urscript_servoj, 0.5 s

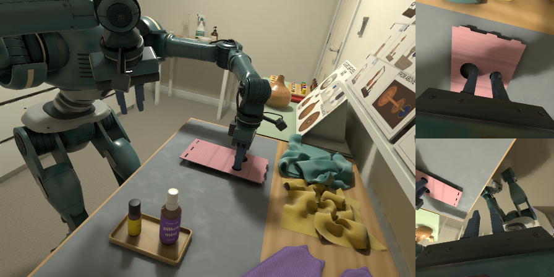R joints 112 48 -92 104 -50 91 -91, 385 -142 198, -22 34 -92, -53 -83 -18, 23. L joints 93 20 -98 71 -85 85 -115, 554 100 26, 0 0 -100, 25 -97 0, 29. Torso joints 255. Base. Camera 778 -489 412, -44 77 -47, 82 55 14
servoj([1.9613, 0.8447, -1.6087, 1.8118, -0.8781, 1.5806, -1.5832]) # right
rq_move(201) # right
servoj([1.6312, 0.3532, -1.7120, 1.2414, -1.4805, 1.4760, -2.0054]) # left
rq_move(187) # left
set_torso([0.255])
set_base([0.000, 0.000, 0.0000])

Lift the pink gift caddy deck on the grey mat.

servoj([1.8022, 0.8191, -1.6358, 1.7827, -0.8371, 1.3045, -1.3758]) # right
rq_move(214) # right
servoj([1.6049, 0.2827, -1.7154, 1.2333, -1.4963, 1.4525, -1.9404]) # left
rq_move(209) # left
set_base([0.000, 0.000, 0.0001])
